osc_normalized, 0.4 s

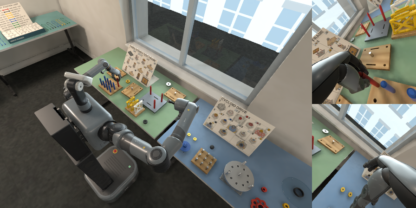R 539 -360 305, 0 0 -100, 100 0 0, 96, tips 17 -13 122, 29 106 123, 6 107 125, -18 107 121. L 533 421 115, 0 0 -100, -71 70 0, 6, tips 17 -35 123, 25 -61 125, 6 -54 124, -13 -40 63. Base. Camera -97 -644 1207, 48 41 -78, 68 -73 3

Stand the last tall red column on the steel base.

[0.000, 0.000, 0.000, 0.000, 0.000, 0.000, -1.00, 0.000, 0.000, 0.000, 0.000, 0.000, 0.000, 0.000, 0.000, 0.000, 0.000, 0.000, 0.000, 0.022, -0.130, 0.187, 0.004, -0.006, -0.059, 1.00, 0.000, 0.000, 0.000, -0.003, 0.009, 0.000, 0.000, 0.000, 0.000, 0.000, 0.000, -0.008, 0.000, 0.000, 0.000]
